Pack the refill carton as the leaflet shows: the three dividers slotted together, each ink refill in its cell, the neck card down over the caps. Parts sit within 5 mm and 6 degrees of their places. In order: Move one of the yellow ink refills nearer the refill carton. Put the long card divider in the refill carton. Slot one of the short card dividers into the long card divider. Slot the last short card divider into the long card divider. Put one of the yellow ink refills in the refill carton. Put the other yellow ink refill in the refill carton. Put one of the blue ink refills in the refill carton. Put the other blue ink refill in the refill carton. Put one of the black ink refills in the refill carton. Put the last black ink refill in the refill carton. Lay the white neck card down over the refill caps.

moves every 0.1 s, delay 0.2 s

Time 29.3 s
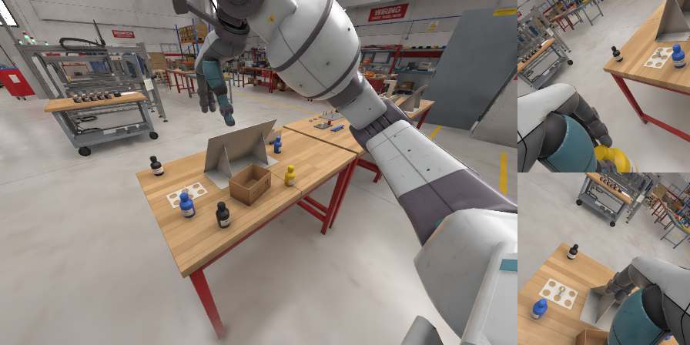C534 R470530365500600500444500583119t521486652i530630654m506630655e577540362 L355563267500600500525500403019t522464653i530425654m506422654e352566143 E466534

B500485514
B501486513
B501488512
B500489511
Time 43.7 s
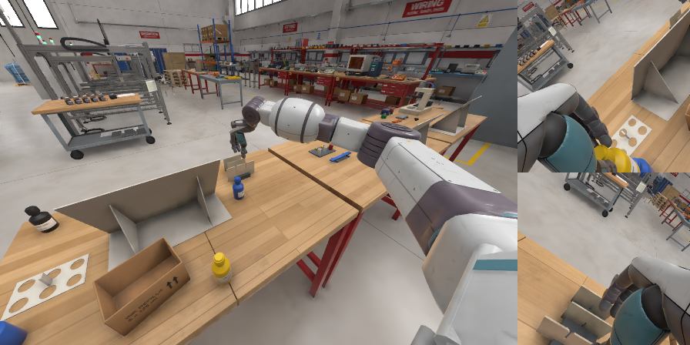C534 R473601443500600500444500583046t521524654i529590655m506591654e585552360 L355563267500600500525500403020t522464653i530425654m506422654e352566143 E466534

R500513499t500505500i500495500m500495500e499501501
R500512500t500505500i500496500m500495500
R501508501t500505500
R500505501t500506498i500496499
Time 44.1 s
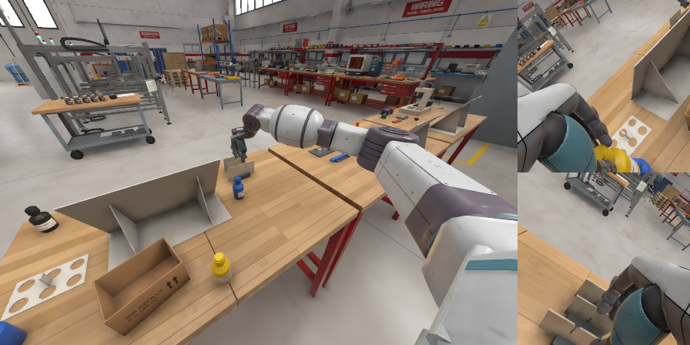C534 R473607443500600500444500583034t521530654i530584655m506585654e585554359 L355563267500600500525500403020t522464653i530425654m506422654e352566143 E466534

R500502501t500501500i500499500
Rt500501500
hold
Ri500501500
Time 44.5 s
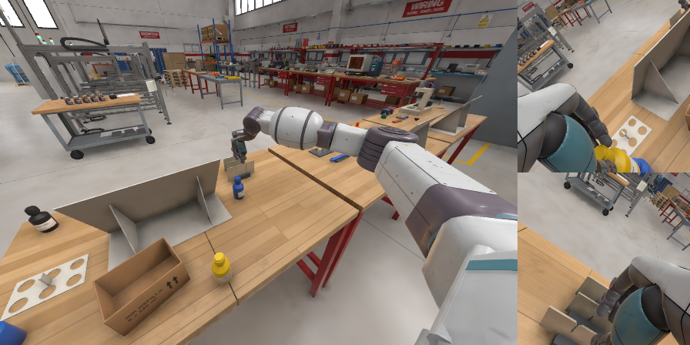C534 R473609444500600500444500583027t522534653i530581654m506582654e585554359 L355563267500600500525500403020t522464653i530425654m506422654e352566143 E466534

hold
R500501500
R500502500
R499506499
R498510498
R498513498
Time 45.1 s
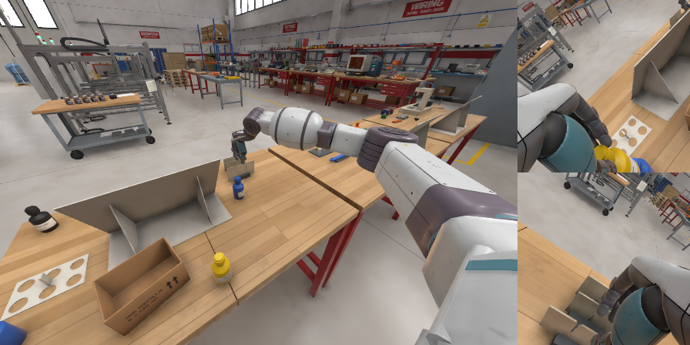C534 R473610444500600500444500583027t522535653i530582655m506582654e585555359 L355563267500600500525500403020t522464653i530425654m506422654e352566144 E466534

R498515499t500504499i500497499m500499499
R499515500t500501500i500499500m500499500
R500515500t500503500i500496500m500496500
R500512501t500503501
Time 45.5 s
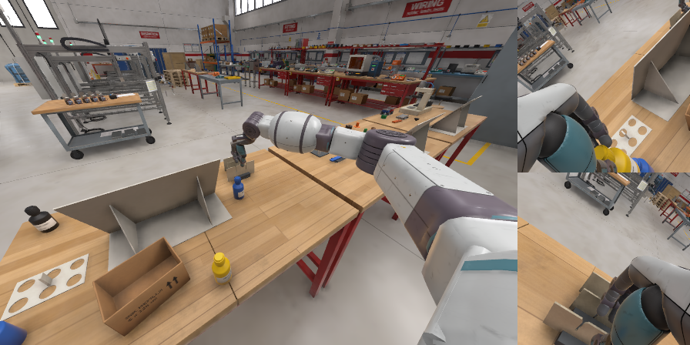C534 R472615443500600500444500583024t522536653i530581654m506582654e584557359 L355563267500600500525500403020t522464653i530425654m506422654e352566144 E466534

R500509500t500503500i500496500m500496500
R500505500t500505499i500497500m500499500
Rt500501500i500499500
Rt500502500i500499500m500499500
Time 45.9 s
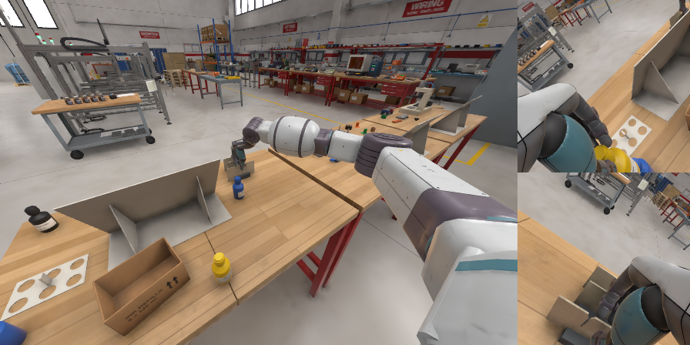C534 R472619443500600500444500583017t522539653i530577654m506578654e584559359 L355563267500600500525500403020t522464653i530425654m506422654e352566143 E466534

Rt500507498i500496498m500497499
Rt500499500i500501500m500499500
Rt499499501i500500501
Rt499500501i500499501m500497501
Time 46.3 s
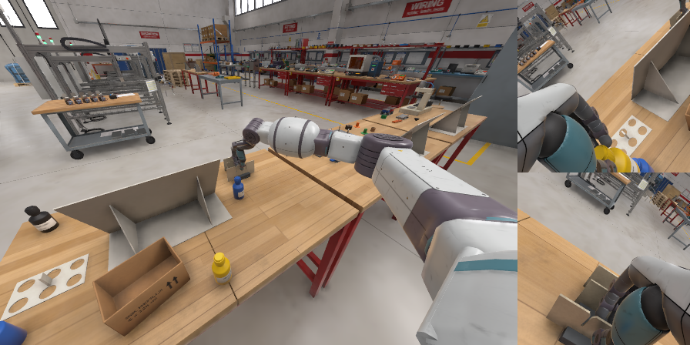C534 R472620443500600500444500583010t522544652i530574653m506576654e584559359 L355563267500600500525500403020t522464653i530425654m506422654e352566143 E466534

Rt500503500i500496500m500496500
Rt500505500i500495500m500495500
Rt500504500i500495500m500495500
Rt500504500i500495500m500495500
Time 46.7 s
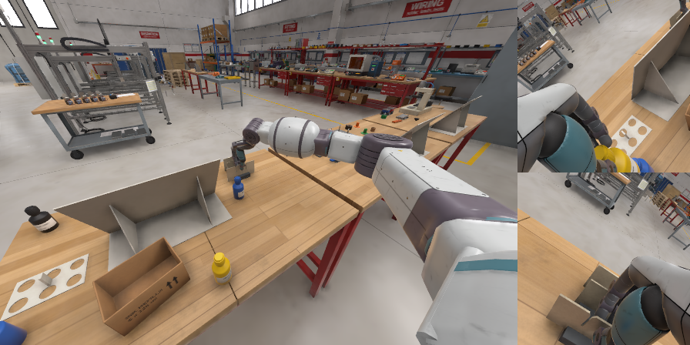C534 R472620443500600500444500583008t521544653i530572654m506573654e584559359 L355563267500600500525500403020t522464653i530425654m506422654e352566143 E466534

Rt500504500i500495500m500495500
Rt500500499i500497500m500498500
Rt501506498i500497498m500499499
Rt501513496i499494497m500498498
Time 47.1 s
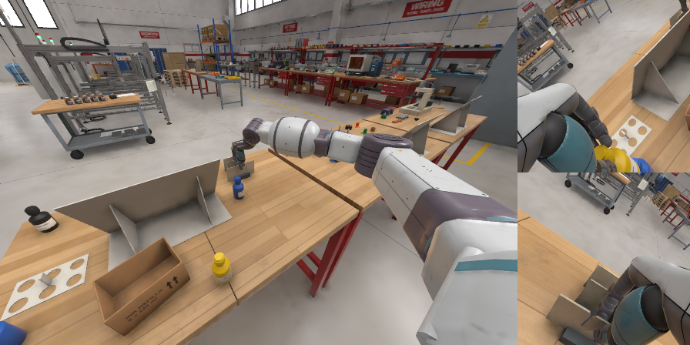C534 R472620443500600500444500583000t521547654i530568655m506568655e584559359 L355563267500600500525500403020t522464653i530425654m506422654e352566144 E466534

Rt502517494i499491496m500496497
hold
Ri500490496m500495498
hold
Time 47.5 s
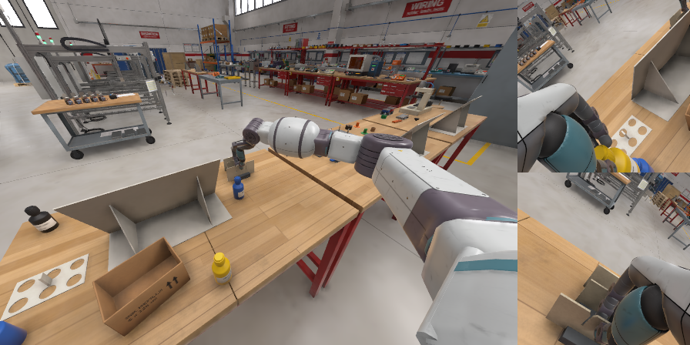C534 R472620443500600500444500583000t521549653i529567654m506568654e584559359 L355563267500600500525500403020t522464653i530425654m506422654e352566143 E466534

hold
R501498500 Lt500484496i500506499m500510496
R501496500
R501492500
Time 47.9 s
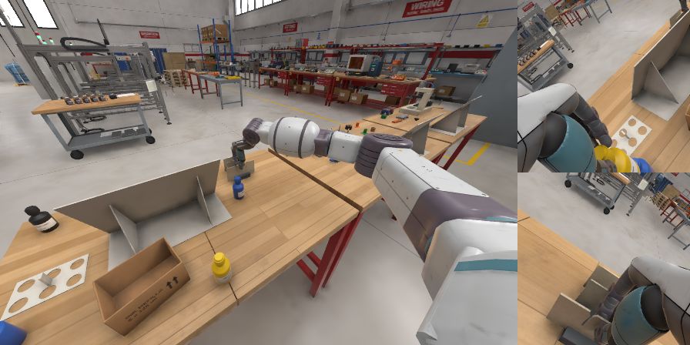C534 R472620443500600500444500583000t521549652i530567654m506568654e584559359 L355563267500600500525500403020t522464653i530425654m506422654e352566143 E466534

R500489499
R500485499e501491501
R500481500
R501478500
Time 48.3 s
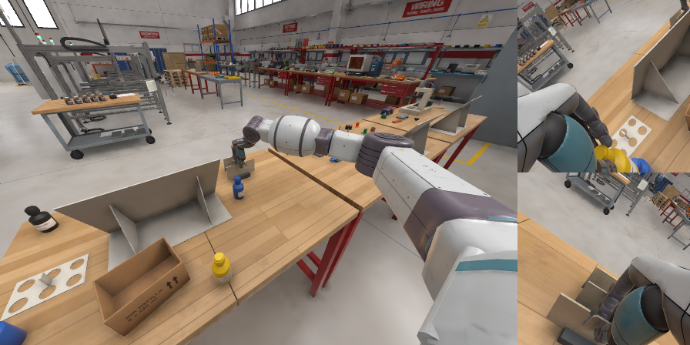C534 R472616443500600500444500583000t521549652i530567654m506568654e584557359 L355563267500600500525500403019t522463653i530425655m505422654e352566143 E466534

R501477499
R504473497
R506468494
R507462490
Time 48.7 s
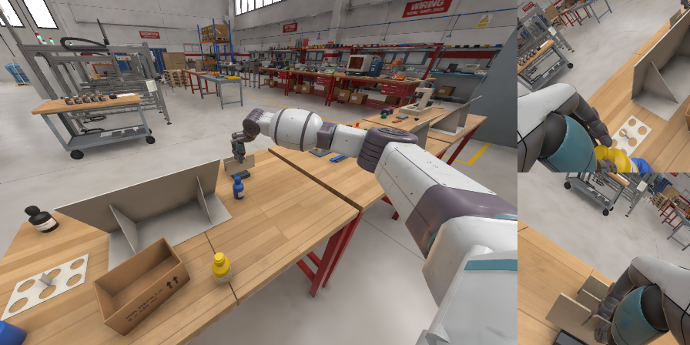C534 R473608443500600500444500583000t521549652i530567654m506568654e585553359 L355563267500600500525500403019t522463653i530425655m505422654e352566143 E466534

R507458487e510483498
R509458483e514482496
R512463478e518485494
R515473471e522489492
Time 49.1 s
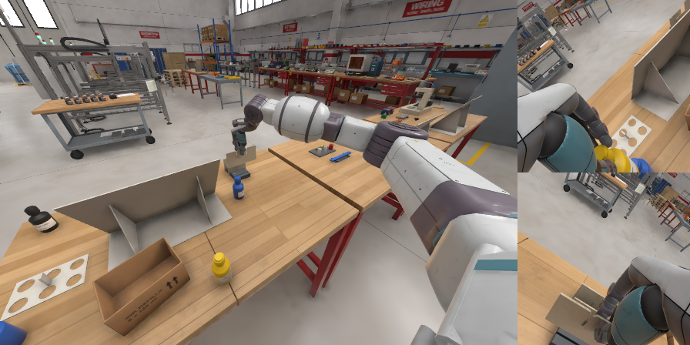C534 R476592439500600500444500583000t521549652i530567654m506568654e590547358 L355563267500600500525500403019t522463653i530425655m505422654e352566143 E466534

R518481466499499499500
R522488460
R524491456499498500500
R525495453
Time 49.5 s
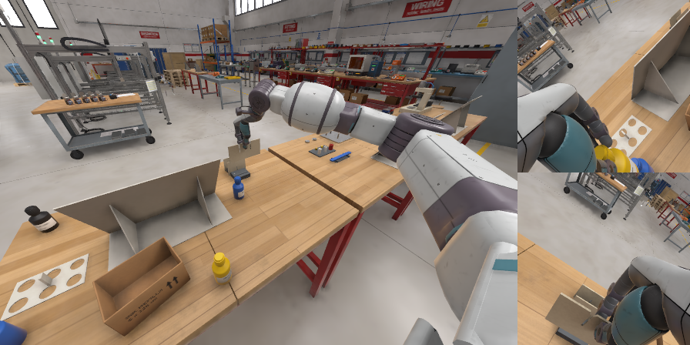C534 R482582426500600500444500583000t521549652i530567654m506568654e601544354 L355563267500600500525500403019t522463653i530425655m505422654e352566143 E466534

R525498453499498500500
R524499453e533495479
R524499453499498500500e534494477
R524499452e532493476 Lt499484496i499507498
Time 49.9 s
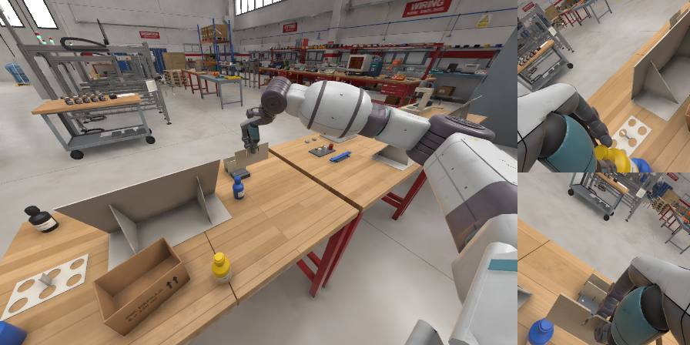C534 R492580408500600501442499581000t521549652i530567654m506568654e616544345 L355563267500600500525500403019t522463653i530425655m505422654e352566143 E466534

R525500451498498499500t501514495
R523496452
R520498454499498500500
R510498457499498500500
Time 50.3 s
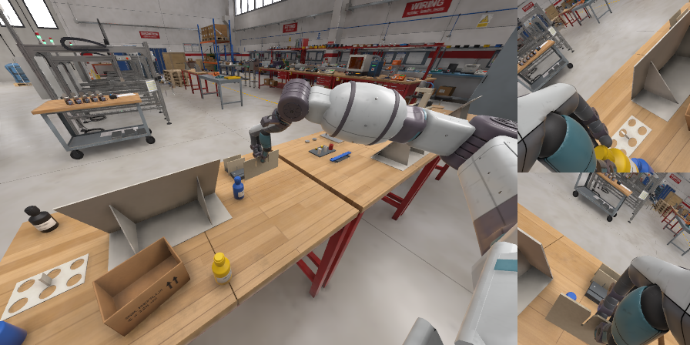C534 R500579391500600501441499580000t521549652i530567654m506568654e626542338 L355563267500600500525500403020t521464653i530425655m505422654e352566143 E466534

R500500460
R486502462498498499500
R475503465499497500500
R466504468499497500500
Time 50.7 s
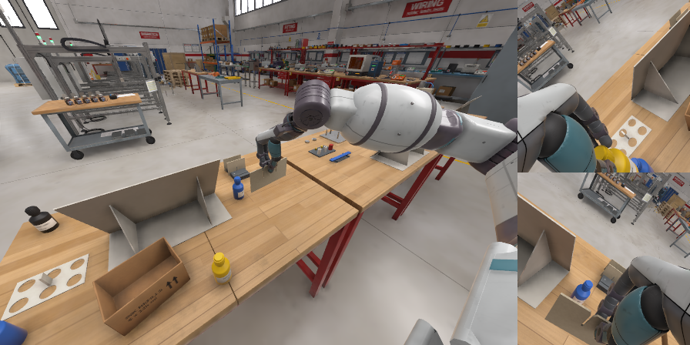C534 R504578372500600501439499579000t521549652i530567654m506568654e633541331 L355563267500600500525500403020t521464653i529425655m505422654e352566144 E466534

R461504470499498500500e465500529
R458504470499498499500
R457503469500497500500
R457503467500497500500
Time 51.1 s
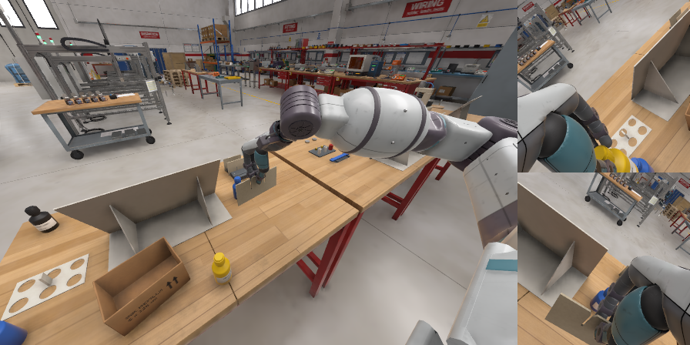C534 R493580360500600500436500577000t521549652i530567654m506568654e625542339 L355563267500600500525500403020t521464653i529425655m505422654e352566144 E466534

R457502467500497500500
R457501466e445500529
R456502465500498500500e443499527
R456502467500497500500e440498523
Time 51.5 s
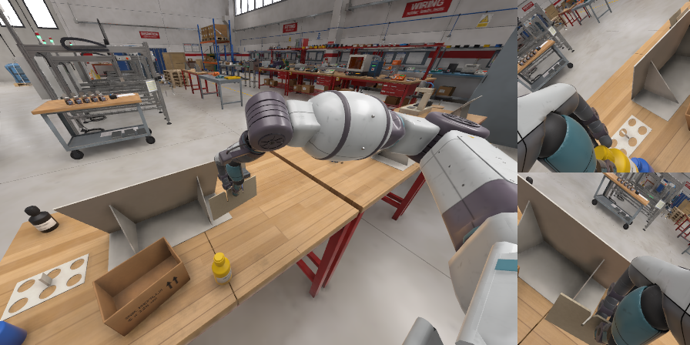C534 R473581345500600500433500575000t521549652i530567654m506568654e600543354 L355563267500600500525500403020t521464653i529425655m505422654e352566144 E466534

R456503470500497500500
R456502472500497501500
R456502471e438501513
R456503470500498500500e437499510
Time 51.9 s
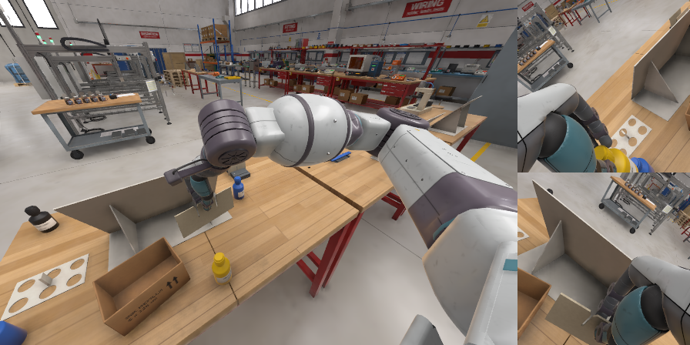C534 R456582332501600500431500572000t521549652i530567654m506568654e575543363 L355563267500600500525500403020t521464653i529425655m505422654e352566144 E466534

R457503469500497500500e438499506
R458503470500497500500e441500503
R461503471e443502500
R464503474500498501500e449501497
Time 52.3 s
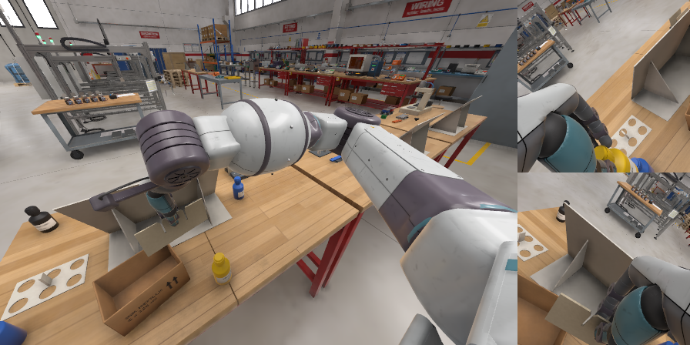C534 R438583320501600500428501570000t521549652i530567654m506568654e550543365 L355563267500600500525500403020t521464653i529425655m505422654e352566144 E466534

R470505478e459502496
R482504487
R494502495
hold
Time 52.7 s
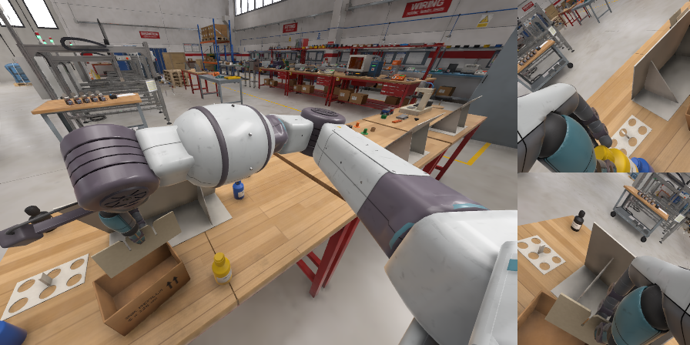C534 R424584310500600500427500568000t521549652i530567654m506568654e533543364 L355563267500600500525500403020t521464653i529425655m505422654e352566144 E466534

hold
hold
R493505496
R488509492500499500500
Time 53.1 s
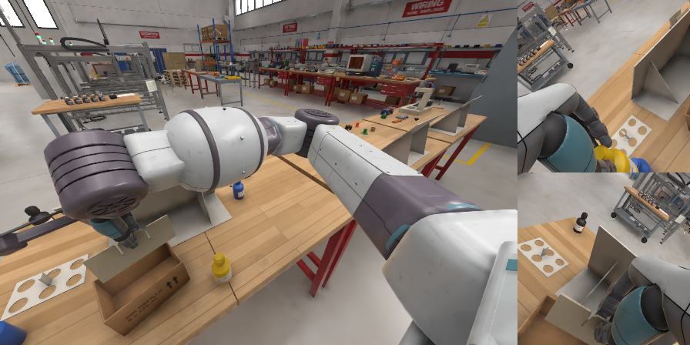C534 R424585310500600500427500568000t521549652i530567654m506568654e533544364 L355563267500600500525500403020t521464653i529425655m505422654e352566143 E466534

R487511492
R492509495
R496507497
R498504498
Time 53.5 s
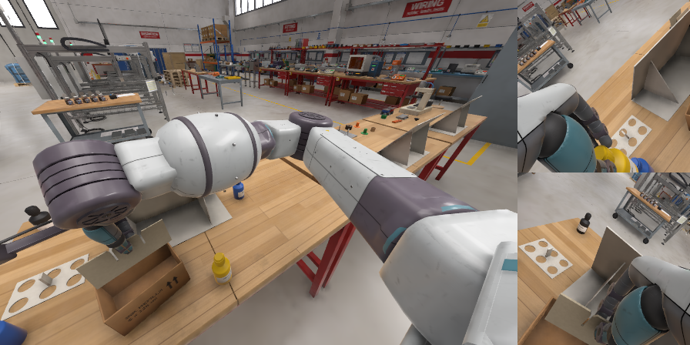C534 R420588308500600500426500568000t521549652i530567654m506568654e528546364 L355563267500600500525500403020t521464653i529425655m505422654e352566144 E466534

hold
hold
hold
R500502499t500514495i499490496m500494497
